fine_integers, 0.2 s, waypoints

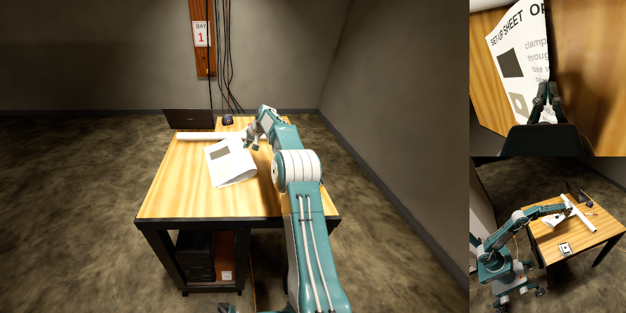R 733 84 73, 23 34 -91, 7 -94 -34, 1. Base. Head -1 39. Camera 29 153 579, 78 -2 -63, -2 -100 0
73331,8431,7317,-27691,-431,-3454,148,0,0,0,-205,6794

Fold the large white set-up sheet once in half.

72129,7841,6640,-26396,-113,-2304,0,-1,7,-1,-207,6794
